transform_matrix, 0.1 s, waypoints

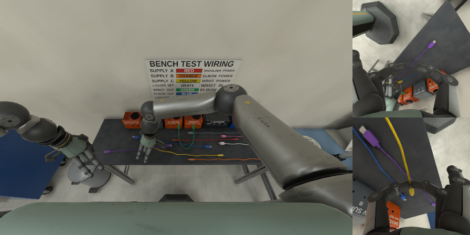R 425 157 68, 2 18 -98, -92 39 6, 0, tips 0 -11 129, 23 81 144, 0 7 131, -23 86 142. L 346 395 161, 6 -17 -98, 82 57 -5, 15, tips 0 17 129, 23 -103 129, 0 -16 131, -23 -102 129. Base. Head 0 51. Camera 131 4 706, 63 0 -78, 0 -100 0
right matrix: -0.396 -0.918 0.016 0.425 -0.902 0.392 0.180 0.157 -0.171 0.056 -0.984 0.068; gripper: 0.000; thumb: 0.000 -0.011 0.129; index: 0.023 0.081 0.144; middle: 0.000 0.007 0.131; ring: -0.023 0.086 0.142
left matrix: -0.570 0.820 0.057 0.346 0.803 0.571 -0.171 0.395 -0.173 -0.052 -0.984 0.161; gripper: 0.015; thumb: 0.000 0.017 0.129; index: 0.023 -0.103 0.129; middle: 0.000 -0.016 0.131; ring: -0.023 -0.102 0.129
base: 0.000 0.000 0.000
head: 0.002 0.890

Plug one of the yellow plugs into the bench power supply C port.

right matrix: -0.648 -0.758 0.072 0.447 -0.742 0.650 0.164 0.150 -0.171 0.053 -0.984 0.072; thumb: 0.000 -0.006 0.127; index: 0.023 0.085 0.142; middle: 0.000 0.000 0.127; ring: -0.023 0.092 0.138
left index: 0.023 -0.102 0.129; ring: -0.023 -0.103 0.129
head: 0.012 0.871
